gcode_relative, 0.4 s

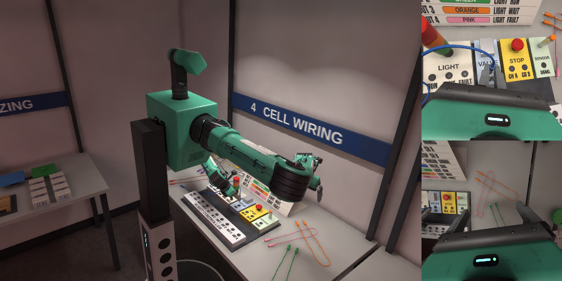R 434 -457 337, 34 8 -94, 22 -98 0, 110. L 369 -58 100, 63 -16 -76, -25 -97 0, 11. Base. Camera -508 -1103 1089, 50 76 -42, 83 -55 -1

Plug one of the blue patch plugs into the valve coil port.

T2 G91 G1 X0.8 Y0.2 Z-11.6 A0.0 B0.0 C0.0 S0.0
